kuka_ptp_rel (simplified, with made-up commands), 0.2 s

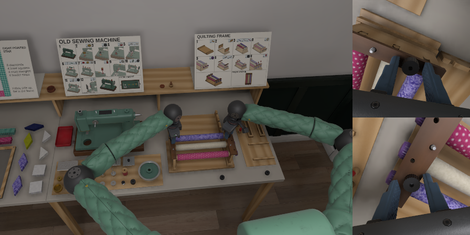R joints 86 39 -91 103 -94 87 -158, 777 -118 145, 0 0 -100, -67 74 0, 36. L joints 77 44 -80 103 -99 93 158, 780 187 142, 0 -1 -100, 98 17 -1, 36. Torso joints 631. Base. Camera -58 310 1391, 61 -10 -78, -11 -99 4

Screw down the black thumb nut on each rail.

R: PTP_REL {A1 -0.04, A2 0.04, A3 0.01, A4 0.02, A5 -0.01, A6 -0.05, A7 -3.71}
L: PTP_REL {A1 -0.19, A2 0.06, A3 0.17, A4 0.15, A5 -0.33, A6 -0.09, A7 3.58}
